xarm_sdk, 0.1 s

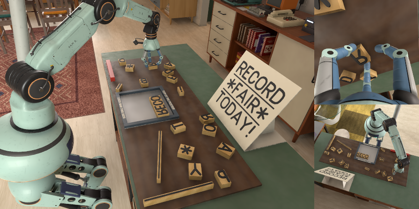R 501 372 831, 0 0 -100, 87 49 0, 52, tips 0 -36 146, 27 15 145, -29 19 146. Base. Camera 192 -799 1435, 23 77 -60, 96 -28 0
arm.set_servo_cartesian([501.0, 371.8, 831.5, 179.7, -0.1, 119.7])
arm.set_gripper_position(311)
arm.move_thumb(0.0, -36.5, 146.5)
arm.move_index(27.1, 15.3, 145.3)
arm.move_middle(-29.0, 18.5, 146.2)
base.move(0.0, 0.0, 0.0)

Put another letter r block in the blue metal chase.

arm.set_servo_cartesian([500.8, 370.8, 846.4, 179.7, -0.1, 119.7])
arm.set_gripper_position(203)
arm.move_thumb(0.0, -28.8, 144.8)
arm.move_index(23.0, 13.4, 144.4)
arm.move_middle(-22.4, 11.5, 144.3)
base.move(-0.1, 0.1, 0.0)
